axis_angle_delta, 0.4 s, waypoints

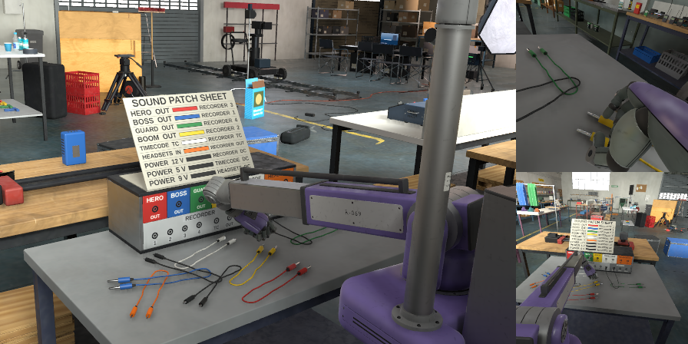R 752 0 52, 31 -34 -89, -74 -67 0, 9, tips 17 28 104, 18 68 105, 6 36 87, -9 31 78, -18 32 70. Base. Camera -653 910 751, 81 -52 -28, -53 -85 4

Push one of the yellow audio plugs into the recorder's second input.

position: -0.2 0.2 -3.5; rotation: -0.11 0.11 -0.99 0.5; gripper: 0.9; thumb: 0.0 0.0 0.0; index: 0.0 0.0 0.0; middle: 0.0 0.0 0.0; ring: 0.0 0.0 -0.1; little: 0.0 0.0 0.1
base: 0.0 0.0 0.0
